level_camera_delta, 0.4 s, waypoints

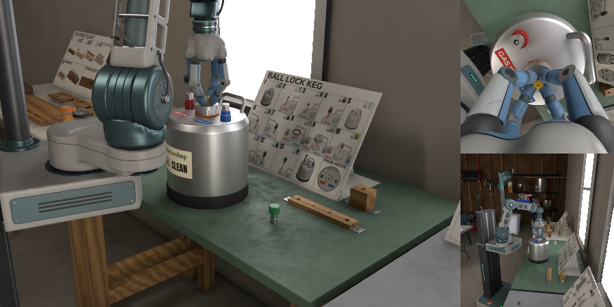R -59 293 1229, 0 100 0, 88 0 -47, 13, tips 0 -13 157, 16 0 157, 0 18 157, -16 0 157. Base. Camera 554, 0 34 94, 100 -1 0

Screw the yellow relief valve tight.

R498473507504504499506t500498500i502500500m500502500r499500500
